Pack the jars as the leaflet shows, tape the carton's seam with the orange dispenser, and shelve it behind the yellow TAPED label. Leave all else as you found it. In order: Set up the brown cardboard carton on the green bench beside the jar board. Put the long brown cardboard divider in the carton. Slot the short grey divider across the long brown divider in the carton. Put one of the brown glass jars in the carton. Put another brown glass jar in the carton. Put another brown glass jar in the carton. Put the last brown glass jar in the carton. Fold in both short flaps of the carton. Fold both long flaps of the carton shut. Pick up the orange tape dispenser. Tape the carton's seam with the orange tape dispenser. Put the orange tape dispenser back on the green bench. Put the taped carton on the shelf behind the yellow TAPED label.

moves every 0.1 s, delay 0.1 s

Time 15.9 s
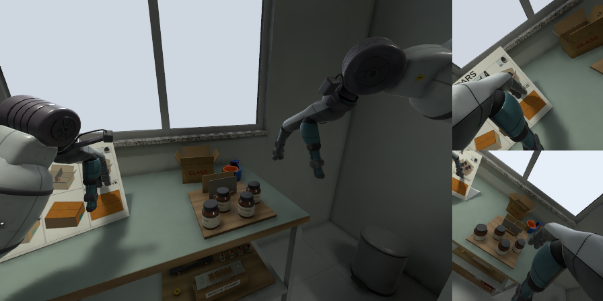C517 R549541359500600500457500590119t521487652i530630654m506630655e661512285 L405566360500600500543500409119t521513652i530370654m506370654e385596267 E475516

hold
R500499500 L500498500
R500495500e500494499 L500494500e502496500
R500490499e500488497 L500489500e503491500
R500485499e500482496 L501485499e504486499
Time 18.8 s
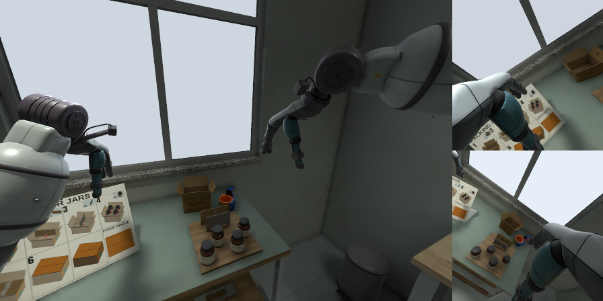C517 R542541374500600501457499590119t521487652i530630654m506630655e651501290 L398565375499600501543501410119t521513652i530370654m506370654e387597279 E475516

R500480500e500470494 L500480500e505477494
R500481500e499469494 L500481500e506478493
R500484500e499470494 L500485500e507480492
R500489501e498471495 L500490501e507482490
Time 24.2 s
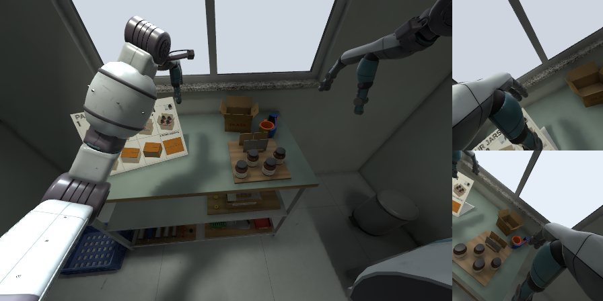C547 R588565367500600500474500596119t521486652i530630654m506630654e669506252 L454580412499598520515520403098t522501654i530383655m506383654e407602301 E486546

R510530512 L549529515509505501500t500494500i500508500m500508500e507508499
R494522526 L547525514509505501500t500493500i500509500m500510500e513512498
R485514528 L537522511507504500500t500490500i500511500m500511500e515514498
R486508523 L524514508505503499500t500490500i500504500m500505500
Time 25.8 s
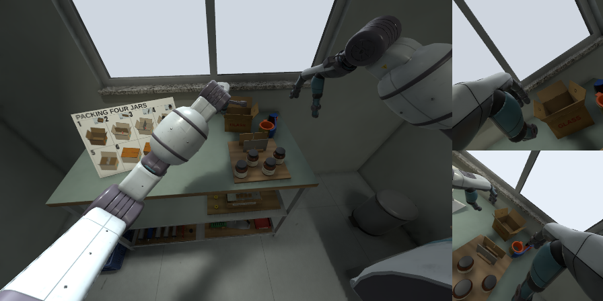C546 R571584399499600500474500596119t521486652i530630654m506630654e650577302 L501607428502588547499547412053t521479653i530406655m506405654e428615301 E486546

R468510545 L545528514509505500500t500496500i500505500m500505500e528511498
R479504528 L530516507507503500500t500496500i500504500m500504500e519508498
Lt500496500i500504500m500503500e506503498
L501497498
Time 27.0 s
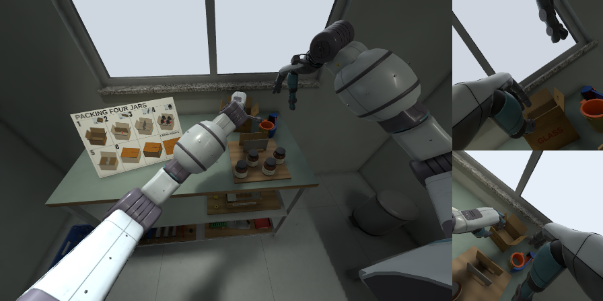C547 R561587413500600500474500596119t521486652i530630654m506630654e638583313 L516616433504583556494556418033t522468653i530415655m506415655e436618300 E486546

Lt500501500
L500503502t500498500i500502500m500502500
L500513509t500496500m500501500
L501523515t500492498i500504499m500502499
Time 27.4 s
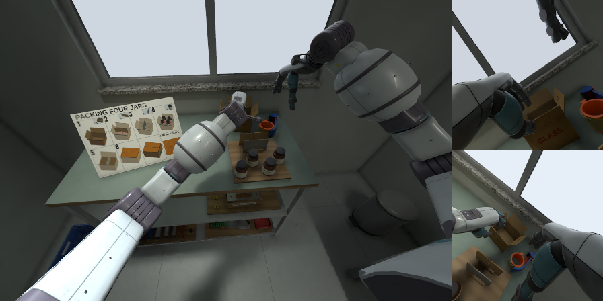C547 R561587414500600500474500596119t521486652i530630654m506630654e638583313 L516617434504582556494557418033t522468653i530415654m506415655e437618300 E486546

L501526518t500498500i500502500m500503500
L501524517500500500500t500497500i500504500m500505500e507498504
L500521515e501492507
L501516511t500497500i500504500m500505500e497489508
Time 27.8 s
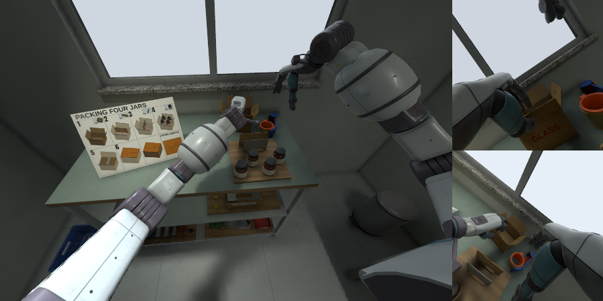C547 R561587413500600500474500596119t521486652i530630654m506630654e638583313 L516628441503583556494556417024t522464653i530419654m506419655e439617301 E486546

L500507506t500497500i500504500m500505500
Lt500497500i500504500m500505500
Lt500497500i500504500m500505500
Lt500497500i500504500m500505500
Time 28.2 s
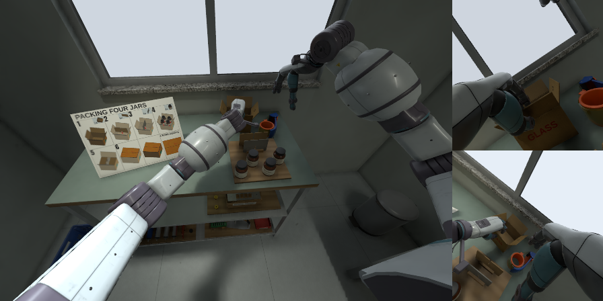C547 R561587413500600500474500596119t521486652i530630654m506630654e639583313 L516631443504583556494556418016t522460653i530424654m506425655e439615303 E486546

Lt500497500i500504500m500505500
Lt500496500i500505500m500505500
Li500505500m500505500
Lt499496500i500505500m500505500
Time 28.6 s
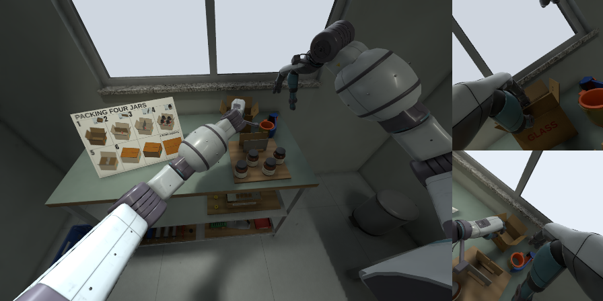C547 R561587413500600500474500596119t521486652i530630654m506630654e639583313 L516631443504583556494556418006t522457653i530429655m506431655e439615303 E486546

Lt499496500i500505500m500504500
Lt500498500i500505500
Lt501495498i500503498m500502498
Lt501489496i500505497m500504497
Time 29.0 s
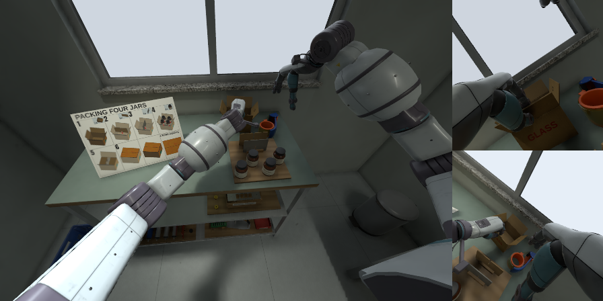C547 R561587413500600500474500596119t521486652i530630654m506630654e639583313 L516631443504583556494556418000t522455653i530434655m506434655e439615303 E486546

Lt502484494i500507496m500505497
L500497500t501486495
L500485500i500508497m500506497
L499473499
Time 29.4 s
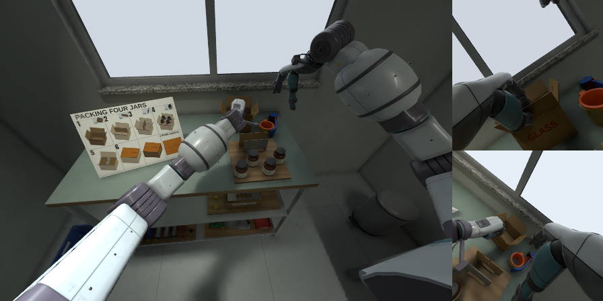C547 R561587413500600500474500596119t521486652i530630654m506630654e639583313 L516630443504583556493556418000t522453652i530434654m506434654e439614303 E486546

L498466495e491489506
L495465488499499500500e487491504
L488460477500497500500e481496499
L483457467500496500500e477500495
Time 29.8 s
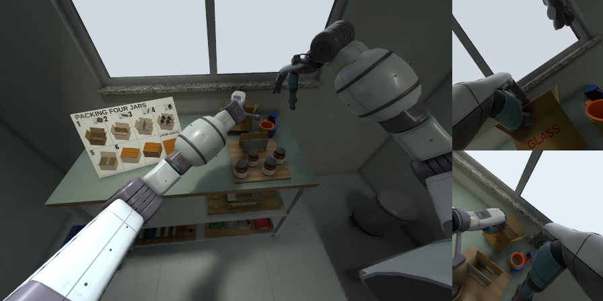C547 R561587413500600500474500596119t521486652i530630654m506630654e638583313 L515616440503583556494556417000t522452652i530434654m505434654e433611304 E486546

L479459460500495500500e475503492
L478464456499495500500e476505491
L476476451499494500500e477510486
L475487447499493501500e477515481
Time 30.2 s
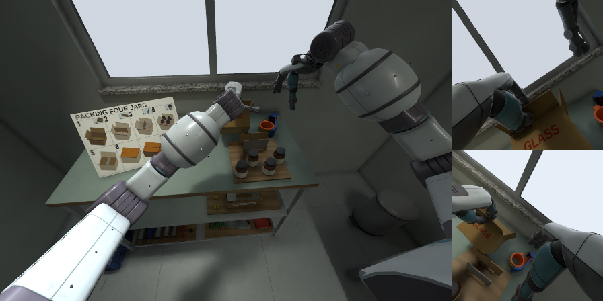C547 R561587413500600500474500596119t521486652i530630654m506630654e639583313 L506599423500583557500557417000t522452652i530434654m505434654e423614300 E486546

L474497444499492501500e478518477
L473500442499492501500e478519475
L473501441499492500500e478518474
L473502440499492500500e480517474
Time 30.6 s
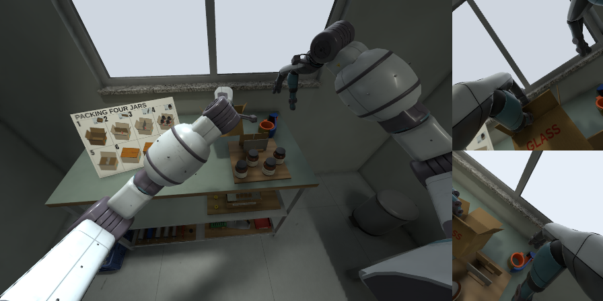C547 R561587413500600500474500596119t521486652i530630654m506630654e639583313 L495597399494582556509557418000t522452652i530434654m505435654e413622289 E486546

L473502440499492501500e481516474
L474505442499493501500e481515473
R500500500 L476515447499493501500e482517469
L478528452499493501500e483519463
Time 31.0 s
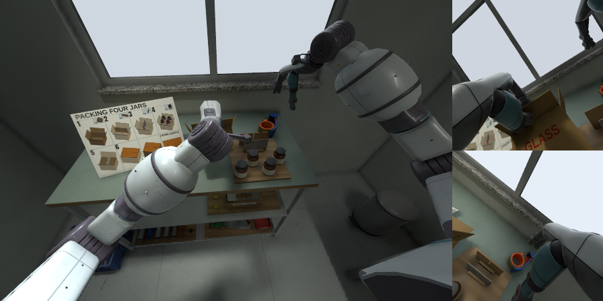C547 R561587413500600500474500596119t521486652i530630654m506630654e639583313 L483600371488582556518557420000t522452652i530434654m505435654e404629276 E486546

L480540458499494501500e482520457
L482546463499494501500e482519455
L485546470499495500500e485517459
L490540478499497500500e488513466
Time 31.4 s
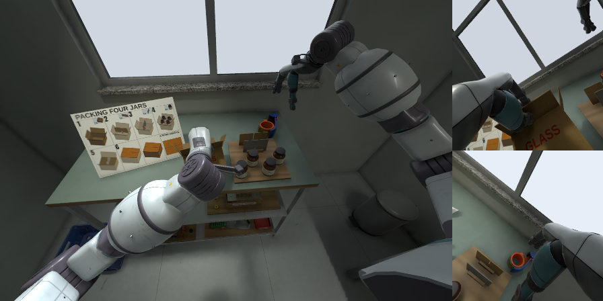C547 R561587414500600500474500596119t521486652i530630654m506630654e639583313 L476615357484582555523557421000t522452652i530434654m505435654e397637258 E486546

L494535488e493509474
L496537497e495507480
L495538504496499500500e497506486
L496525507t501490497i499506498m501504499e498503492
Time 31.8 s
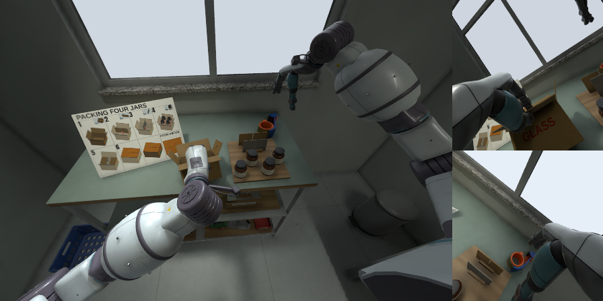C546 R561588414500600500474500596119t521486652i530630654m506630654e638583314 L474627352483582554524557422000t522452652i530434654m505434654e394640250 E486546

L499506502t500498499i500501499m500499500
Lt500501500i500499500m500497500
Lt500502500i500498500m499497500
Lt500502500m500497500
